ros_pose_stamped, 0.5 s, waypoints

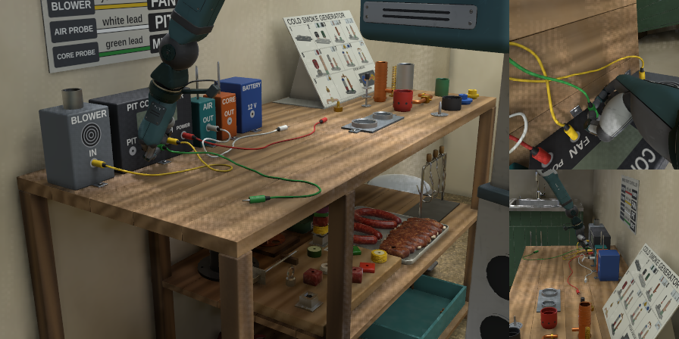R 644 268 839, 65 -33 -69, -23 77 -59, 2, tips 17 34 107, 19 56 108, 6 45 62. Base. Camera -511 832 1192, 78 -55 -30, -58 -81 -2
pose: {position: {x: 0.6442, y: 0.2679, z: 0.8394}, orientation: {x: -0.218, y: 0.892, z: -0.260, w: 0.298}}
gripper: {position: 0.0019}
thumb: {thumb_x: 0.0173, thumb_y: 0.0337, thumb_z: 0.1066}
index: {index_x: 0.0185, index_y: 0.0564, index_z: 0.1079}
middle: {middle_x: 0.0062, middle_y: 0.0450, middle_z: 0.0622}
base: {forward: 0.0000, left: 0.0000, turn_left: 0.000}

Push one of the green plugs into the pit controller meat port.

pose: {position: {x: 0.6551, y: 0.2710, z: 0.8420}, orientation: {x: -0.218, y: 0.892, z: -0.260, w: 0.298}}
gripper: {position: 0.0000}
thumb: {thumb_x: 0.0184, thumb_y: 0.0498, thumb_z: 0.0985}
index: {index_x: 0.0218, index_y: 0.0408, index_z: 0.0972}
middle: {middle_x: 0.0062, middle_y: 0.0450, middle_z: 0.0621}
